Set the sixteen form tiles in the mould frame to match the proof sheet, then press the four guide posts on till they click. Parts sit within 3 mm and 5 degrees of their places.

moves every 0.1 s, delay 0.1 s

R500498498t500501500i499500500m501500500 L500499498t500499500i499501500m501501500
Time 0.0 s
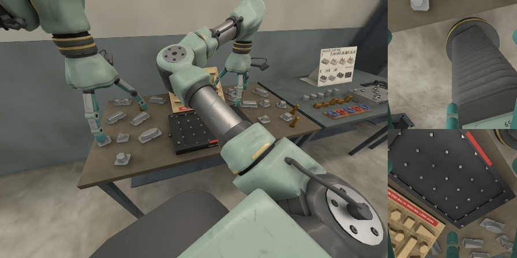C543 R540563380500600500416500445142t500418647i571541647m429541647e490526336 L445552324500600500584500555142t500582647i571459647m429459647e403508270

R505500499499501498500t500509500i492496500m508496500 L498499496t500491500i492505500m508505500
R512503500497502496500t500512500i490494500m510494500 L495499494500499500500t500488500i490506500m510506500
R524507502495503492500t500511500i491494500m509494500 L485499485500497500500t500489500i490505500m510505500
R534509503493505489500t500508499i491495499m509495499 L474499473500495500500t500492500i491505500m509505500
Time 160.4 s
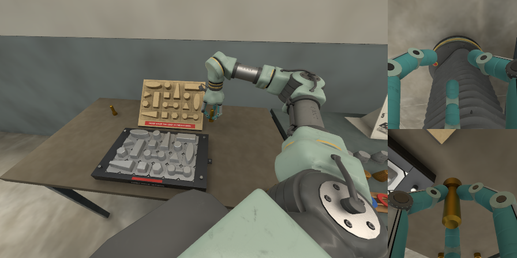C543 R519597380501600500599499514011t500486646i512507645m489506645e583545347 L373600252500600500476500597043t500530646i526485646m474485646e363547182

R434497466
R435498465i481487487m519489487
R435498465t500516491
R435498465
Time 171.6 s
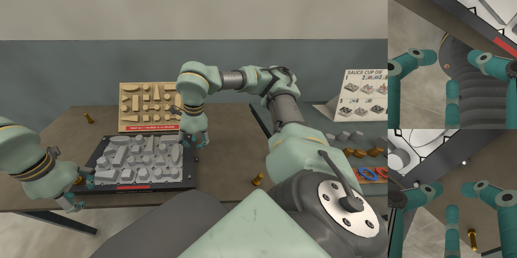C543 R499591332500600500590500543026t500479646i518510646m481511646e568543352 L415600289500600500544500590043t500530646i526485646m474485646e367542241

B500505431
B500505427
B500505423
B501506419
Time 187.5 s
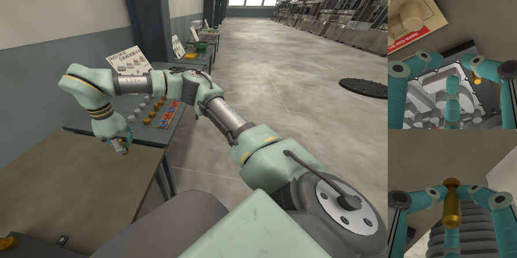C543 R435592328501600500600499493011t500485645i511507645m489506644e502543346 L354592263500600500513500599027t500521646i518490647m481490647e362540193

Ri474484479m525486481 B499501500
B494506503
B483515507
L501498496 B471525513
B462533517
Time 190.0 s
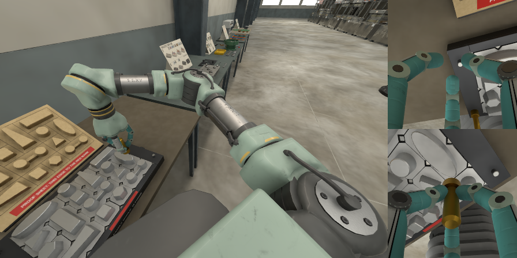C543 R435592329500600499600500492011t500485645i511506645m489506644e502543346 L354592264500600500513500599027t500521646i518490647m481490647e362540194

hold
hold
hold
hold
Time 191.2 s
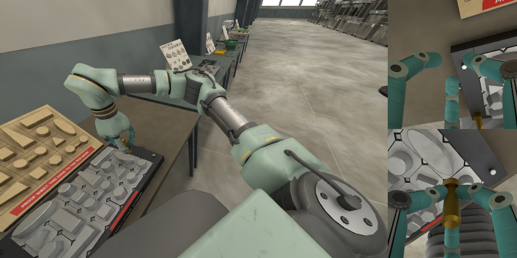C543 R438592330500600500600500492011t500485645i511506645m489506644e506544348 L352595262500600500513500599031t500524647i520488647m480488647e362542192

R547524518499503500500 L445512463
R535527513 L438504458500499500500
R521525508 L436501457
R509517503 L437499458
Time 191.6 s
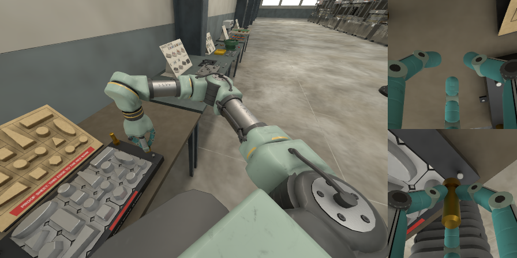C543 R453600336500600499599500489011t500485645i511506645m489506644e521550354 L333601250501600500513499599032t500524647i521488647m479488647e363545186

R503510501 L441500461
L454505469
L469510479
L484511489
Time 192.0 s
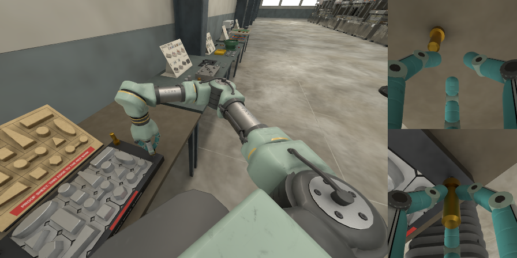C543 R456605337500600499599500489011t500485645i511506645m489506644e524553355 L312602236501600501512499599032t500524647i521488647m479488647e363545187

L494508496
hold
L502500500500499501500
hold
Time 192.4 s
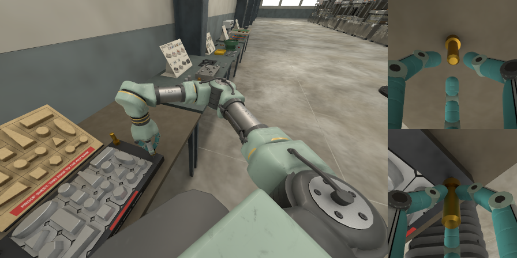C543 R456605337500600499599500489011t500485645i511506645m489506644e524553355 L307606233501600500512500599032t500524647i521488647m479488647e362546189

hold
hold
R502502499 L502501500
R502505498 L502506500
R502507498 L503515500
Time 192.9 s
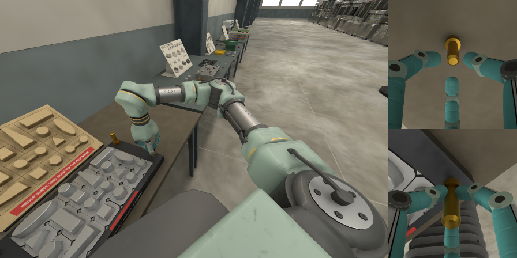C543 R456605337500600499599500489011t500485645i511506645m489506644e524553355 L307606233500600500511500599032t500524647i521488647m479488647e362546188

R502505499 L503522499
R501504499 L502527499
R501504499501500500500 L502528499
L502522500
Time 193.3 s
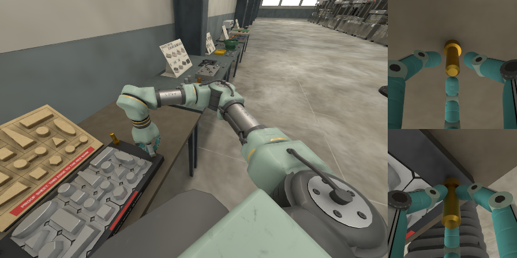C543 R456608337500600499599500489011t500485645i511506645m489506644e524555354 L307614233500600500511500599032t500524647i521488647m479488647e362549188

L502513500
L501505500
Ri474481477m524487482
hold
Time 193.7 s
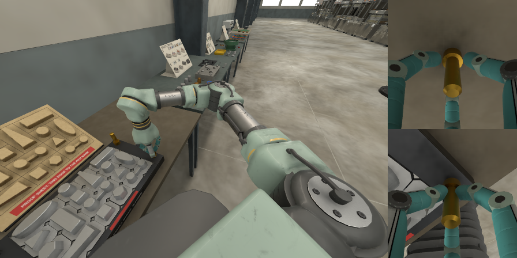C543 R456609336501600500599499489011t500485645i511506645m489506644e524555354 L307620233500600500511500599032t500524647i521488647m479488647e362552189

hold
R502503499501500501500
R502508499e499512499
R502512499e499513499
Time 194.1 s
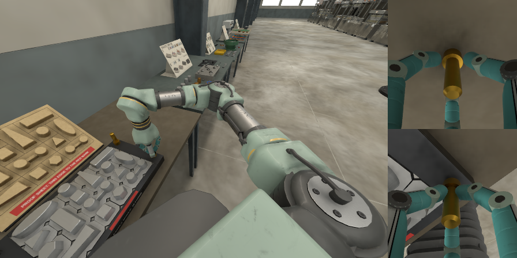C543 R456609336500600500599500489011t500485645i512506645m489506644e524556354 L307621233500600500511500599032t500524647i521488647m479488647e362552189

R502512499501500500500
R502510500m525486482
R502511500t500521488i473481476m526485481
R501510500t500523486i471480473m527485479
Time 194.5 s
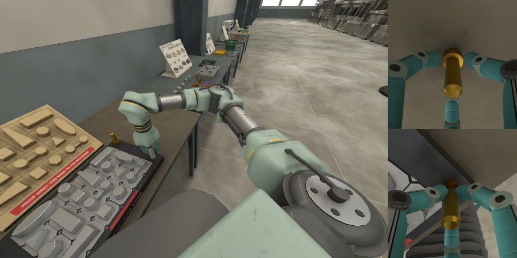C543 R456612337499600502599501489011t500485645i512506645m489506644e524558355 L307620234500600500511500599032t500524647i521488647m479488647e362552189

R501509500t500525484i469483474m530484475
R501504500
R501498500m530483475
R502496500
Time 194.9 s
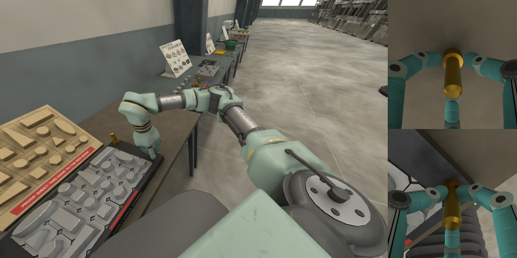C543 R455612337500600502599501489010t500486644i511507644m489506644e523558355 L307621234500600500511500599032t500524647i521488647m479488647e362552190

R502494500
hold
hold
R501496500t500519489i475485481m524486482 L503498498t500496500i496502500m504503500
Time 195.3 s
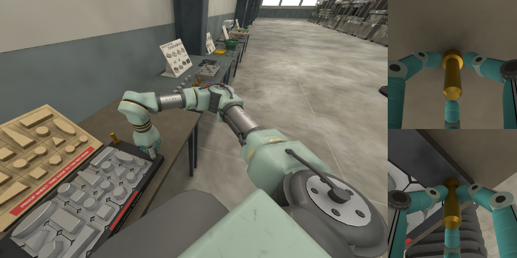C543 R456612336500600501599500489011t500486644i511507645m489506644e524557354 L307620233500600500511500599032t500524647i521488647m479488647e362552189

Rt500507497i491495495m509495495 Lt500495500i495503500m505503500
R501493500t500499500i501500500m499500500 L503499499t500495500
R501489500t500498500i502501500m499501500 Lt500495500i495503500m505503500
R501477499t500497499i502501499m498501499 Lt500495500i495503500m505503500
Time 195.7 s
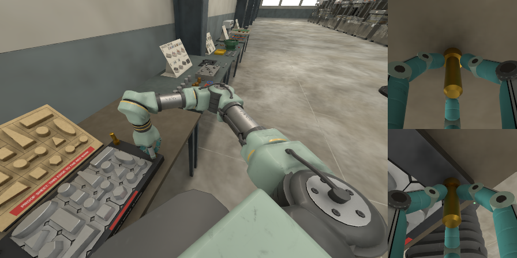C543 R456611336500600502599500489014t500484645i513507646m487507645e524557354 L308621233500600500511500599022t500519647i517490647m484490647e362552188

R502468499t500496499i503502499m498501499 Lt500497499i495503498m505503498
R503462501t500490501i510506501m490506501 L502498499t500489495i485508492m514508492
R507463504499501500500m489507502 Lt500486492i481511487m518510488
R518471513499502500500t500493502m491505502 L503495500t500490495i487508492m512507493
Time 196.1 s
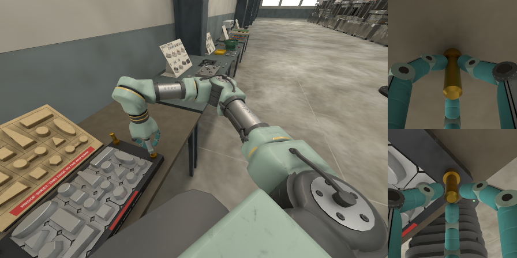C543 R456601337500600502599500489023t500479644i516509645m484509645e524550355 L308621233500600500511500599014t500516646i513492647m488493646e362552189

R532482522499504500500i504502501 L505489501m511506494
R549492530500505500500e547499506 L515478506t500490495i487509492m512507493
R562497532500506500500 L527467510t500489495i487510492m513507493
R571499526500506500500t500499500 L544459518
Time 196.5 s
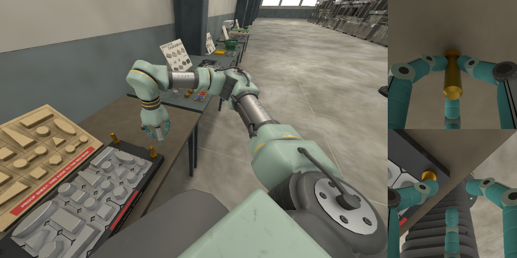C543 R468594345500600501599500484040t500472646i524514647m476514647e535545356 L311617234500600500511500599013t500515646i512492646m489494645e363551187

R575500516499506500500 L557459523t500487494i484511490m515508491
R573501505500506500500 L566468527t500486492i482512488m516509489
R567503497500506499500 L569480529t500484492i481513487m518510489
R551510493500504499500 L571490530t500485492m517510489e499496505
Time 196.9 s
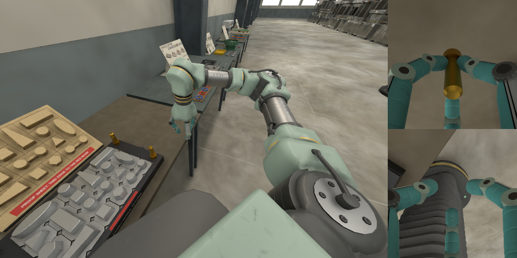C543 R491594350499600501597501477040t500471646i524514647m475514647e560547355 L327605241499600500511500599012t500515646i512492646m489494645e364548180

R534515493499503499500 L571496530e497496511
R517515496 L569498529e496496515
R508510498 L565500528
R502505500 L553502522
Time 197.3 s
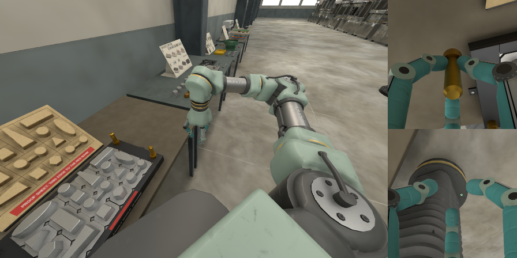C543 R505599348500600500596500473040t500471646i524514647m475514647e574550351 L355603253499600500511500599012t500515646i512492646m489494645e363546182

L539505516
L522506508
L510506503
L503503500
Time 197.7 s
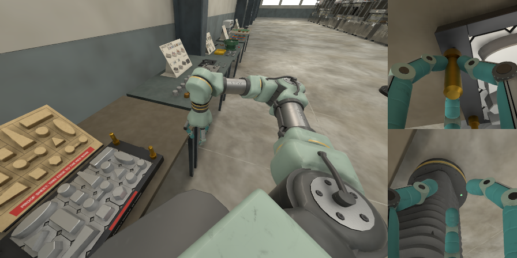C543 R505600348500600500596500473040t500471646i524514647m475514647e575550351 L367605259500600500511500599012t500515646i512492646m489494645e362546188

hold
hold
Li482514488m516509490
hold
hold
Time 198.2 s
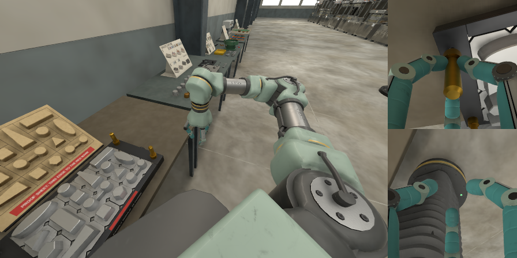C543 R505600348500600500596500473040t500471646i524514647m475514647e575550351 L368606259500600500511500599012t500515646i512493646m489494645e362547188

hold
hold
L500498499
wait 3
L501500500
L501501500
L501503500i483514488m515509491
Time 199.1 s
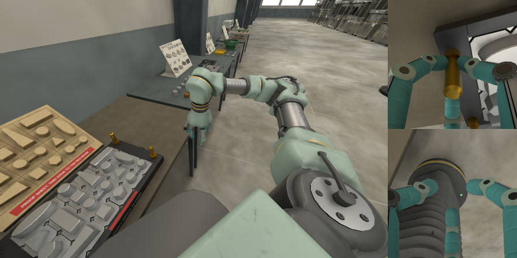C543 R505600348500600500596500473040t500471646i524514647m475514647e575550351 L368606259500600500511500599012t500515646i512493646m489494645e362547188

L501503499
L501503499
L501503499
hold
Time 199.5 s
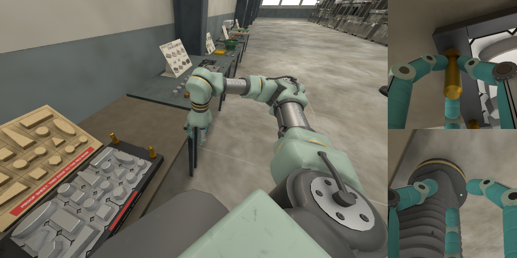C543 R505600348500600500596500473040t500471646i524514647m475514647e575550351 L368608259500600500511500599012t500515646i513493646m489494645e362548188

hold
L501499500
hold
hold
L501503499501500501500
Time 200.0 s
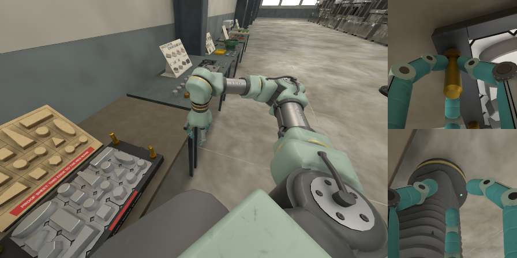C543 R505600348500600500596500473040t500471646i524514647m475514647e575550351 L368609259500600500511500599012t500515646i513493646m489494645e362548188

L501507499
L501511499
L501511500
L501509500
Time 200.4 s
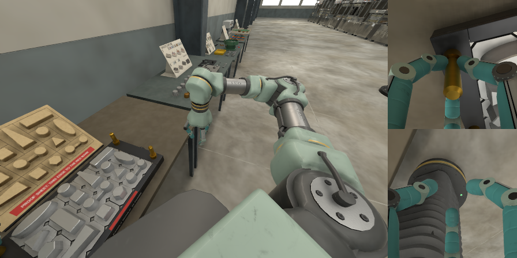C543 R505600348500600500596500473040t500471646i524514647m475514647e575550351 L368612259499600501511499599012t500515646i512493646m489494645e362549188

L501510500t500485492i483515487
L500509500i480512487m518511488
L500508500t500484492i478513486m520512487
L500502499t500483490i476514484m522513484
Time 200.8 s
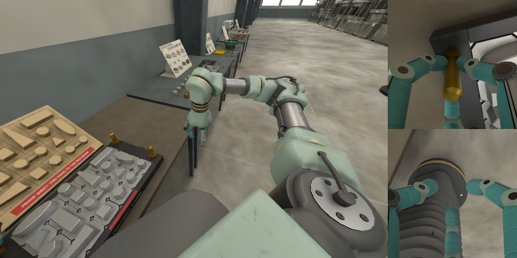C543 R505600349500600500596500473040t500471646i524514647m475514647e574550351 L367612260499600501511499599012t500514645i512492645m489493645e361549189

L500497499t500482490i475515483m523514483
L500494499i475516482
L500493499
L500493500
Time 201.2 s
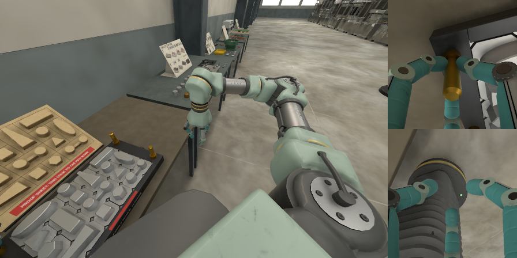C543 R505600348500600500596500473040t500471646i524514647m475514647e575550351 L368612259500600500511500599012t500514645i512492645m489493645e362549188

R502498498 L500493500i476515482
Li477515483m522513484
hold
Lt500483490i478514484m521513485
Lt500487493i483511489m516510489
L500494500t500495498i494504497m506503497
L500495500t500501500i501500500m500499500
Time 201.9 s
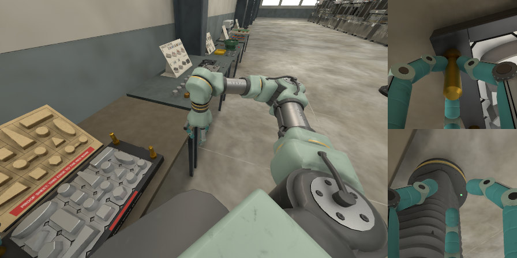C543 R505600348500600500596500473040t500471646i524514647m475514647e575550351 L368612259500600500512500599012t500515645i512492646m489493645e362549188

L500494500t500502500i502499500m498499500
L500491500t500503499i503499499m498499499
L501485499t500504499i503498499m497499499
L501476499t500511500i510495500m489494500
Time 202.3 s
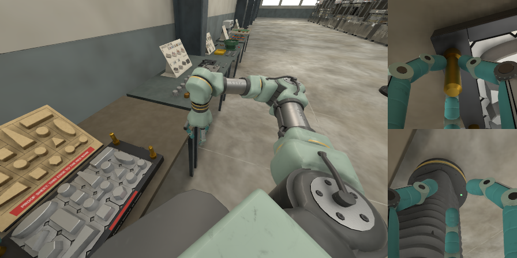C543 R505600348500600500596500473040t500471646i524514647m475514647e575550351 L368610259499600501511499599017t500517646i514491646m486491646e362549188

L502466500t500509501i509495501m489494501
L504458500499501500500t500507501m492495501
L512454503499503500500i504498501
L520454505499505499500
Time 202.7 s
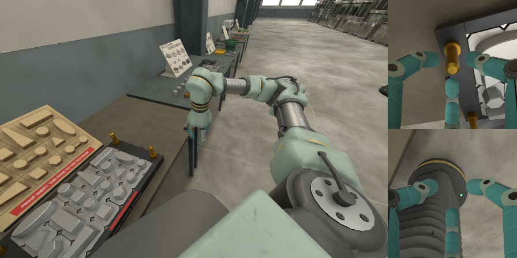C543 R505600348500600500596500473040t500471646i524514647m475514647e575550351 L368600259499600501512499599038t500527646i523486646m477486646e362545188

L528459508500507499500e500478518
L531466509500507500500
L526477507499506500500
L517486504499504500500
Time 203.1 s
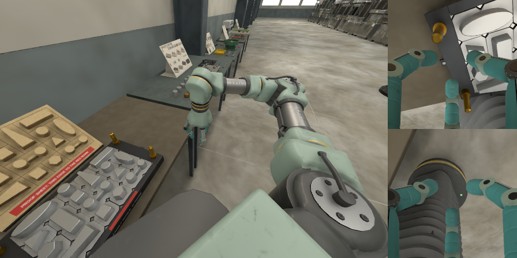C543 R505600348500600500596500473040t500471646i524514647m475514647e575550351 L376585262500600501519499598040t500528646i524486647m476486646e362538193

L507494501
L503497500
hold
hold
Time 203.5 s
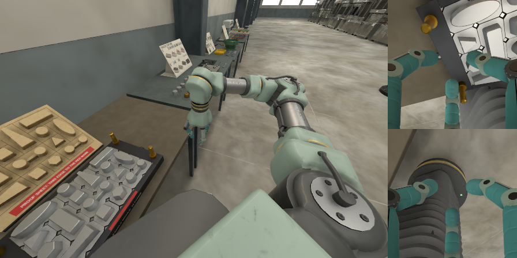C543 R505600348500600500596500473040t500471646i524514647m475514647e575550351 L380581263500600500522500597040t500528646i524486647m476486646e362535196

hold
hold
hold
hold
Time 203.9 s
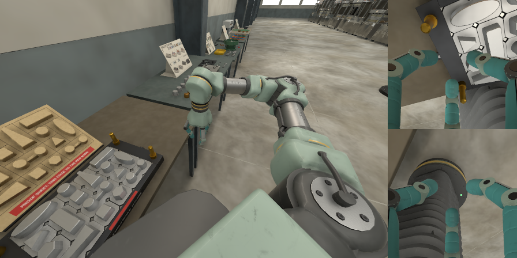C543 R505600348500600500596500473040t500471646i524514647m475514647e575550351 L380581263500600500522500597040t500528646i524486647m476486646e362535196

hold
hold
hold
hold
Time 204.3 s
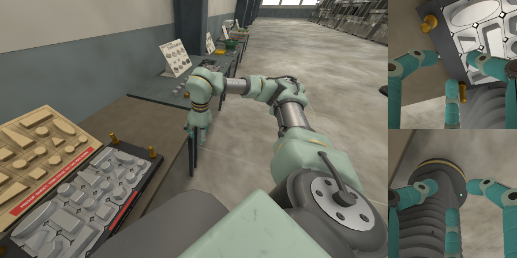C543 R505600348500600500596500473040t500471646i524514647m475514647e575550351 L380581263500600500522500597040t500528646i524486647m476486646e362535196

done
